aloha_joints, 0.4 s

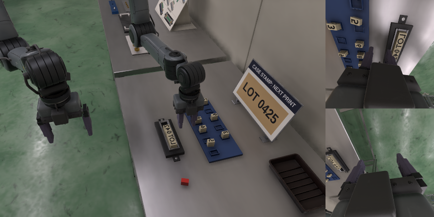R joints 20 -7 -27 91 8 -112 20, 489 -36 207, 0 0 -100, 0 -100 0, 94. L joints 0 1 11 97 8 -98 -22, 423 337 85, 0 0 -100, -6 -100 0, 37. Torso joints 622. Base. Camera 1000 94 712, -72 19 -67, 26 97 0
[0.000, 0.018, 0.194, 1.701, 0.132, -1.710, -0.388, 0.40, 0.345, -0.120, -0.468, 1.593, 0.137, -1.957, 0.353, 1.00, 0.622, 0.000, 0.000, 0.000]

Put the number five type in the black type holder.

[0.146, 0.061, 0.298, 1.520, 0.080, -1.679, -0.490, 0.43, 0.345, -0.121, -0.468, 1.593, 0.137, -1.957, 0.353, 1.00, 0.622, 0.000, 0.000, 0.000]
